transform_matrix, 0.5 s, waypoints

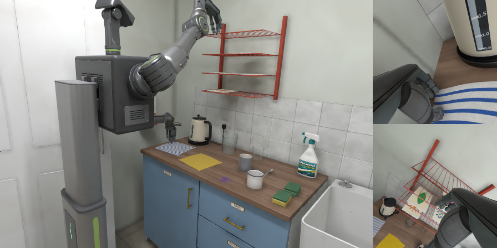R 708 34 1715, 0 0 -100, 100 0 0, 114, tips 18 -13 147, 25 124 148, 5 125 149, -15 125 145, -33 123 122. L 816 457 879, -1 4 -100, -82 -58 -1, 34, tips 17 -28 149, 25 -82 150, 5 -78 149, -15 -79 145, -32 -82 130. Camera -463 -955 1497, 69 68 -24, 70 -71 3
right matrix: 0.000 1.000 -0.001 0.708 1.000 0.000 -0.002 0.034 -0.002 -0.001 -1.000 1.715; gripper: 0.114; thumb: 0.018 -0.013 0.147; index: 0.025 0.124 0.148; middle: 0.005 0.125 0.149; ring: -0.015 0.125 0.145; little: -0.033 0.123 0.122
left matrix: 0.577 -0.817 -0.011 0.816 -0.816 -0.577 0.036 0.457 -0.036 -0.012 -0.999 0.879; gripper: 0.034; thumb: 0.017 -0.028 0.149; index: 0.025 -0.082 0.150; middle: 0.005 -0.078 0.149; ring: -0.015 -0.079 0.145; little: -0.032 -0.082 0.130

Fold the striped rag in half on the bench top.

right matrix: 0.000 1.000 -0.003 0.709 1.000 0.000 -0.002 0.035 -0.002 -0.003 -1.000 1.715
left matrix: 0.579 -0.816 -0.010 0.815 -0.815 -0.578 0.041 0.458 -0.039 -0.016 -0.999 0.873; gripper: 0.013; thumb: 0.018 -0.039 0.148; index: 0.025 -0.069 0.150; middle: 0.005 -0.068 0.149; ring: -0.015 -0.069 0.145; little: -0.032 -0.072 0.130
